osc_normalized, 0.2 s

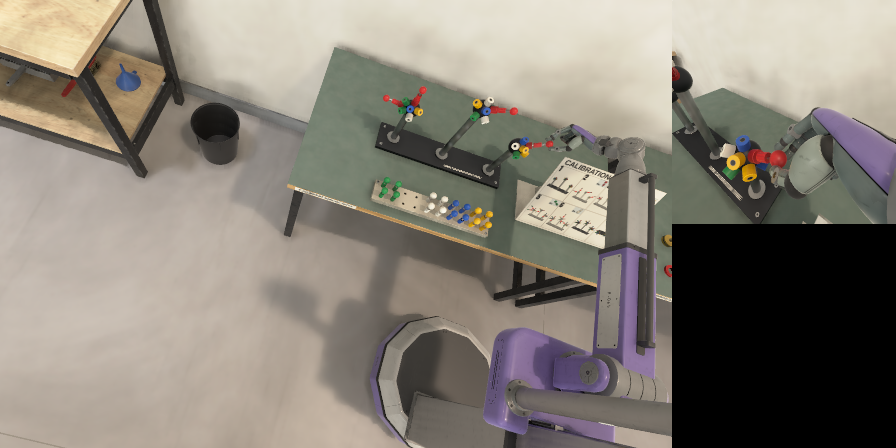R 817 166 997, -20 54 -82, 94 35 0, 16, tips 14 28 121, 24 61 122, 5 58 122, -8 28 64, -17 31 56. Base. Camera -174 861 1960, 38 -7 -92, 31 -93 20

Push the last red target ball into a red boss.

[-0.003, 0.018, -0.012, 0.000, 0.000, 0.000, 0.97, 0.000, 0.000, 0.000, 0.000, 0.000, 0.000, 0.000, 0.000, 0.000, 0.000, 0.000, 0.000, 0.000, 0.000, 0.000, 0.000, 0.000, 0.000]
